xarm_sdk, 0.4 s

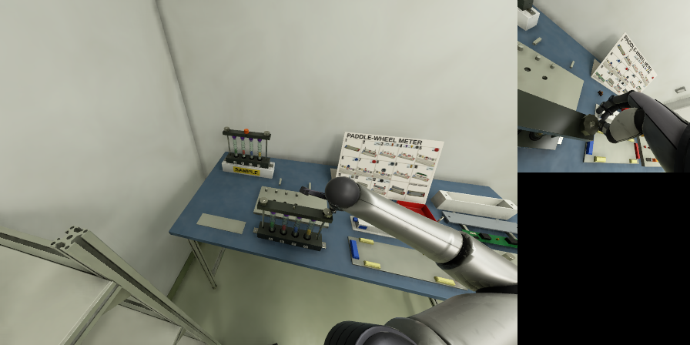R 348 -400 1057, 1 -1 -100, 43 -90 1, 6, tips 7 41 98, 21 59 106, 5 59 105, -8 34 52. Base. Head -24 40. Camera 126 -44 1511, 70 -31 -64, -41 -91 -1
arm.set_servo_cartesian([348.3, -400.3, 1056.6, 179.5, -0.3, 25.7])
arm.set_gripper_position(59)
arm.move_thumb(7.1, 40.8, 98.5)
arm.move_index(20.7, 59.3, 105.6)
arm.move_middle(5.4, 58.8, 105.0)
arm.move_ring(-8.1, 33.9, 52.0)
base.move(0.0, 0.0, 0.0)
head.move(-24.1, 39.9)

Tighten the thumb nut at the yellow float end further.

arm.set_servo_cartesian([348.8, -389.9, 1056.9, 179.8, -0.1, 27.6])
arm.set_gripper_position(709)
arm.move_thumb(14.8, -12.8, 100.4)
arm.move_index(19.7, 69.0, 105.4)
arm.move_middle(5.3, 68.6, 104.8)
arm.move_ring(-8.1, 33.6, 55.4)
base.move(-0.1, 0.3, 0.1)
